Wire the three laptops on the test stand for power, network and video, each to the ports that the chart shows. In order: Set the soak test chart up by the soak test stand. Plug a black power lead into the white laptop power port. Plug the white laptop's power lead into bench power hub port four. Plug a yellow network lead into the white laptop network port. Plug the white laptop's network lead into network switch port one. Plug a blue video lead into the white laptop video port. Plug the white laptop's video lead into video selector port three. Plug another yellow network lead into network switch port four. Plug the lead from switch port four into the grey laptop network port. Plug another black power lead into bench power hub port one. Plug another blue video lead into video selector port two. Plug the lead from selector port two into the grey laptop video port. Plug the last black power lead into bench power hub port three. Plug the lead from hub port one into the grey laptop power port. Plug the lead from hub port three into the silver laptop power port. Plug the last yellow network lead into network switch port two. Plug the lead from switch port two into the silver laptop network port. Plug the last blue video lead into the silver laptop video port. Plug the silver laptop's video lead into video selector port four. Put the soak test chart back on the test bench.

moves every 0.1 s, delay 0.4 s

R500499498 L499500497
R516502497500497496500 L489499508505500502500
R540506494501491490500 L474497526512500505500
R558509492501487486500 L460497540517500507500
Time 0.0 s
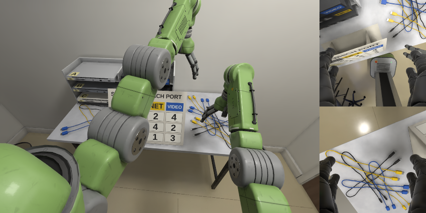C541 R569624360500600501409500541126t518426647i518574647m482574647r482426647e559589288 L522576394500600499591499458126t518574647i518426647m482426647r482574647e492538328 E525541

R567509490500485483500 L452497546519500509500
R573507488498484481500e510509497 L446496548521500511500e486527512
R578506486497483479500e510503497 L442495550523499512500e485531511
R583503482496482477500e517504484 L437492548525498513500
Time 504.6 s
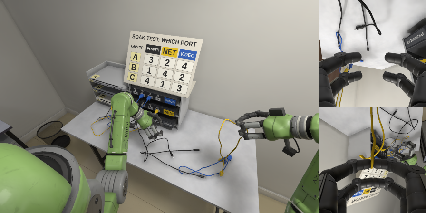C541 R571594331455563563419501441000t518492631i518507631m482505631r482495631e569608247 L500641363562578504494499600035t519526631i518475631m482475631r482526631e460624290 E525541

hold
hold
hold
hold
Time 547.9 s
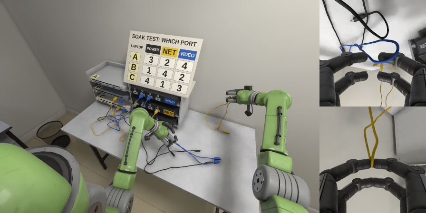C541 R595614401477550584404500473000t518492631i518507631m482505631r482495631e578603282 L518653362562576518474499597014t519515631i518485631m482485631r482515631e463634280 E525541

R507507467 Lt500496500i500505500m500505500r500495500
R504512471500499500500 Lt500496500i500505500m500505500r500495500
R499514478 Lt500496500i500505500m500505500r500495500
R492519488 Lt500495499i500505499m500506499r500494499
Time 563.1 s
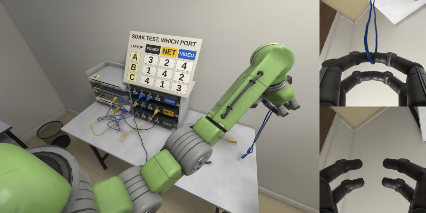C541 R647610290553579532449500586031t519477630i518524631m482523631r482477631e572616237 L608584344562577517474500596000t519504631i518495632m482495632r482505632e517582298 E525541

hold
hold
hold
hold
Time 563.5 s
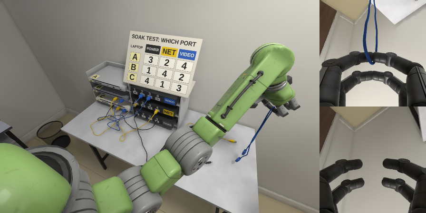C541 R647610290553579532449500586031t519477630i518524631m482523631r482477631e572616237 L608584344562577517474500596000t519504631i518495632m482495632r482505632e517582298 E525541

hold
hold
hold
hold
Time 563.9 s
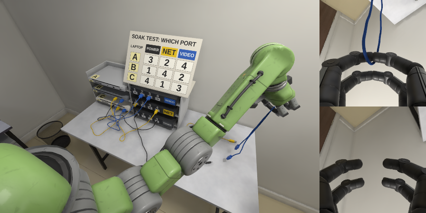C541 R647610290553579532449500586031t519477630i518524631m482523631r482477631e572616237 L608584344562577517474500596000t519504631i518495632m482495632r482505632e517582298 E525541

hold
hold
hold
hold
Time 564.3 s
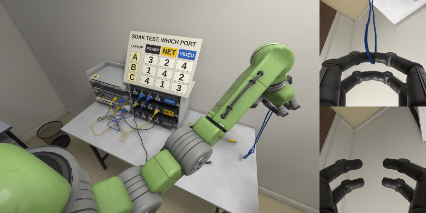C541 R647610290553579532449500586031t519477630i518524631m482523631r482477631e572616237 L608584344562577517474500596000t519504631i518495632m482495632r482505632e517582298 E525541

hold
hold
hold
hold
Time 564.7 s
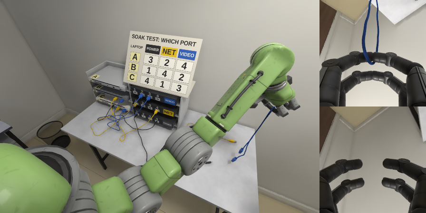C541 R647610290553579532449500586031t519477630i518524631m482523631r482477631e572616237 L608584344562577517474500596000t519504631i518495632m482495632r482505632e517582298 E525541

hold
hold
hold
hold
